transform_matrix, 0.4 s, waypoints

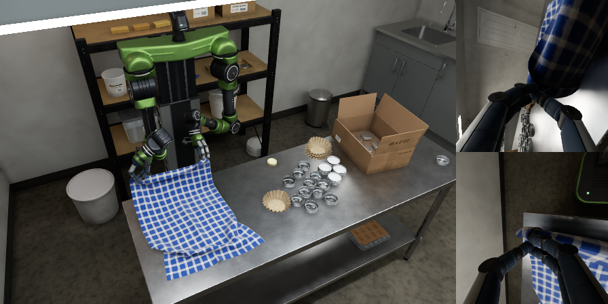R 362 -366 157, -3 -36 -93, -15 92 -36, 0, tips 0 -8 144, 12 3 146, -12 4 147. L 359 -19 156, 96 0 -27, -27 -13 -96, 0, tips 0 6 145, 12 0 145, -12 -6 147. Camera 1586 -471 1241, -70 33 -63, 43 90 0
right matrix: -0.988 -0.150 -0.029 0.362 -0.129 0.923 -0.364 -0.366 0.081 -0.356 -0.931 0.157; gripper: 0.000; thumb: 0.000 -0.008 0.144; index: 0.012 0.003 0.146; middle: -0.012 0.004 0.147
left matrix: 0.034 -0.265 0.964 0.359 -0.991 -0.132 -0.001 -0.019 0.127 -0.955 -0.267 0.156; gripper: 0.000; thumb: 0.000 0.006 0.145; index: 0.012 0.000 0.145; middle: -0.012 -0.006 0.147

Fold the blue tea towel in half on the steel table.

right matrix: -0.967 -0.161 -0.199 0.268 -0.102 0.955 -0.277 -0.367 0.234 -0.248 -0.940 0.058; thumb: 0.000 0.004 0.138; index: 0.012 -0.006 0.141; middle: -0.012 -0.008 0.141
left matrix: -0.042 -0.601 0.798 0.266 -0.989 -0.088 -0.118 -0.019 0.141 -0.794 -0.591 0.056; gripper: 0.001; thumb: 0.000 -0.010 0.137; index: 0.012 0.008 0.140; middle: -0.012 0.008 0.141
